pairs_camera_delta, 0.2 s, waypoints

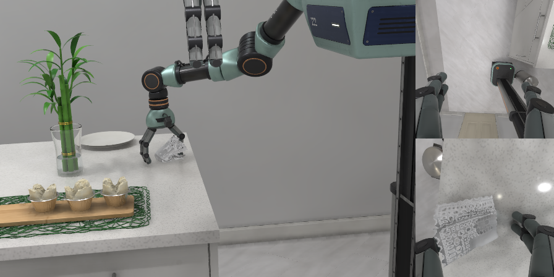R -134 49 1759, 8 96 26, -90 19 -41, 91, tips 0 -53 145, 12 55 146, -12 55 146. L -11 -115 734, 4 97 25, -12 -25 96, 126, tips 0 75 145, 12 -74 147, -12 -74 147. Camera 1415, -4 -97 -25

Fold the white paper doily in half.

R: position x=+3 y=-2 z=+2 rotation rx=-3.8 ry=-1.8 rz=+7.7 grip=-2 thumb thumb_x=+0 thumb_y=+0 thumb_z=+0 index index_x=+0 index_y=-3 index_z=+0 middle middle_x=+0 middle_y=-3 middle_z=+0 | L: position x=+1 y=-1 z=+1
